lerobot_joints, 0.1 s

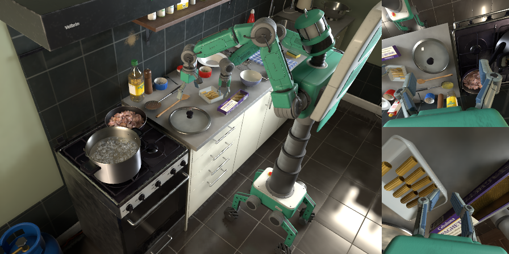R joints 105 -11 48 68 -54 -58 -58, 528 53 30, 0 0 -100, -86 -51 1, 26. L joints 156 4 -26 98 8 -59 -30, 467 477 294, 0 0 -100, 0 100 0, 116. Torso joints 402. Base. Camera -348 1472 1215, 46 -59 -67, -76 -65 4
{"right_j1.pos": 105.3, "right_j2.pos": -10.9, "right_j3.pos": 48.1, "right_j4.pos": 68.4, "right_j5.pos": -54.4, "right_j6.pos": -57.5, "right_j7.pos": -58.2, "right_grip.pos": 22, "left_j1.pos": 155.6, "left_j2.pos": 3.9, "left_j3.pos": -26.1, "left_j4.pos": 97.6, "left_j5.pos": 8.5, "left_j6.pos": -58.8, "left_j7.pos": -29.8, "left_grip.pos": 100, "t1.pos": 401.6, "forward.pos": 0.0, "left.pos": 0.0, "turn_left.pos": 0.0}

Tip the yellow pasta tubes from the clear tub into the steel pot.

{"right_j1.pos": 105.1, "right_j2.pos": -11.0, "right_j3.pos": 47.9, "right_j4.pos": 68.4, "right_j5.pos": -54.5, "right_j6.pos": -57.3, "right_j7.pos": -58.1, "right_grip.pos": 22, "left_j1.pos": 155.6, "left_j2.pos": 3.9, "left_j3.pos": -26.1, "left_j4.pos": 97.6, "left_j5.pos": 8.5, "left_j6.pos": -58.8, "left_j7.pos": -29.8, "left_grip.pos": 100, "t1.pos": 401.6, "forward.pos": 0.1, "left.pos": -0.1, "turn_left.pos": 0.0}
